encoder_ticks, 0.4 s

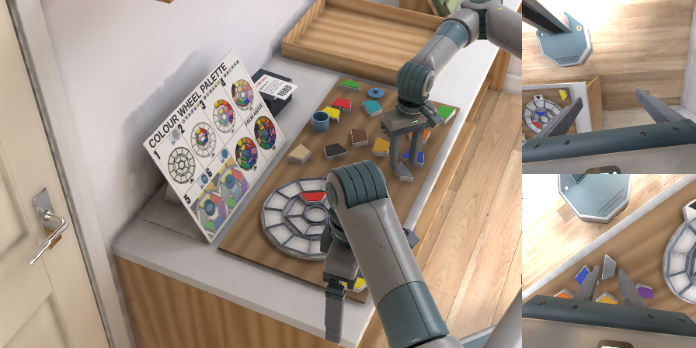R joints 74 52 -85 131 -103 91 -54, 449 -231 54, 0 0 -100, 74 68 0, 44. L joints 117 78 -85 121 -68 113 -132, 404 446 334, 0 0 -100, 0 100 0, 128. Torso joints 658. Base. Camera 236 1160 1302, 29 -67 -68, -93 -38 -3
2891,2637,1081,3543,881,3081,1438,44,3382,2938,1077,3430,1278,3335,549,128,658,0,0,2048

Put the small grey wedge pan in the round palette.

2874,2634,1073,3540,859,3073,1445,44,3383,2938,1077,3430,1278,3335,549,128,658,0,0,2048
